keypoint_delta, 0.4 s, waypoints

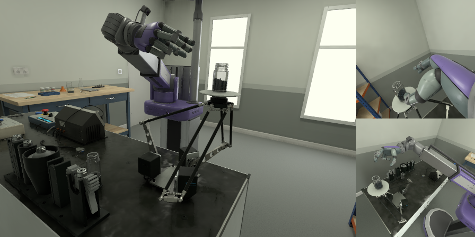R 16 -36 519, 89 45 4, 14 -19 -97, 68, tips 15 6 122, 24 89 123, 6 89 123, -8 31 78, -18 32 70. Camera 400, 1 27 96, 100 -4 0

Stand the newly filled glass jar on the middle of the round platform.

R498498501499500504501498495t500499500i500501500m500500500r500500499l500500500
